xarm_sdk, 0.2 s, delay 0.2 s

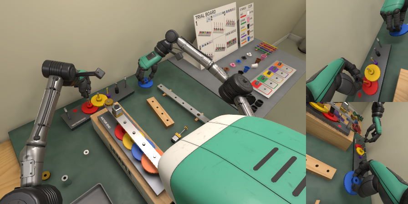R 670 -202 83, 1 4 -100, 25 97 5, 16, tips 14 33 124, 24 64 126, 6 65 125, -10 43 56, -22 42 51. L 714 69 114, 0 0 -100, -84 54 0, 8, tips 14 -33 124, 24 -55 126, 6 -57 125, -10 -43 56, -22 -41 51. Base. Camera 201 189 621, 48 -46 -75, -62 -78 8
right.set_servo_cartesian([669.5, -201.7, 83.0, 177.4, -0.2, 165.7])
right.set_gripper_position(142)
right.move_thumb(14.3, 33.5, 124.1)
right.move_index(24.2, 63.7, 125.7)
right.move_middle(5.5, 65.3, 125.4)
right.move_ring(-10.2, 43.2, 56.4)
right.move_little(-22.0, 41.6, 51.1)
left.set_servo_cartesian([714.0, 69.4, 114.1, -179.9, 0.2, -122.6])
left.set_gripper_position(75)
left.move_thumb(13.9, -32.6, 124.0)
left.move_index(23.8, -55.0, 125.5)
left.move_middle(5.9, -57.0, 125.1)
left.move_ring(-10.3, -43.0, 56.2)
left.move_little(-21.7, -41.5, 51.0)
base.move(0.0, 0.0, 0.0)

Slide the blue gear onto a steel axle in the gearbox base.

right.set_servo_cartesian([685.2, -180.2, 82.8, 177.3, 0.1, 169.4])
right.set_gripper_position(13)
right.move_thumb(15.4, 41.1, 122.0)
right.move_index(23.2, 59.7, 124.5)
right.move_middle(5.5, 62.0, 124.4)
right.move_ring(-10.6, 43.2, 56.7)
right.move_little(-21.6, 41.6, 51.1)
left.set_servo_cartesian([713.8, 69.3, 114.3, -179.8, 0.1, -122.6])
left.set_gripper_position(0)
left.move_thumb(15.4, -43.7, 120.9)
left.move_index(22.4, -48.4, 123.0)
left.move_middle(5.8, -51.5, 122.6)
left.move_ring(-10.7, -42.6, 55.8)
left.move_little(-21.3, -41.4, 50.9)
base.move(-0.1, 0.0, 0.0)
